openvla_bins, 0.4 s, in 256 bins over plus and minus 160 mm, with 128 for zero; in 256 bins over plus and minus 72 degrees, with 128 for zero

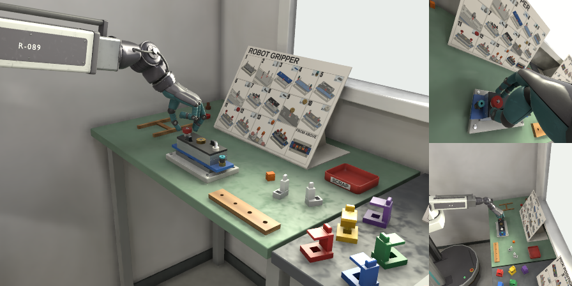R -78 -48 1258, -1 93 37, 99 -5 16, 32, tips 15 24 122, 24 71 123, 6 71 123, -9 31 77, -18 32 68. Base. Camera 529, 0 -93 -38

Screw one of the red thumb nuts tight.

128 130 129 128 80 108 89 128 128 128 128 128 128 128 128 128 128 128 128 128 129 129 128 128 128
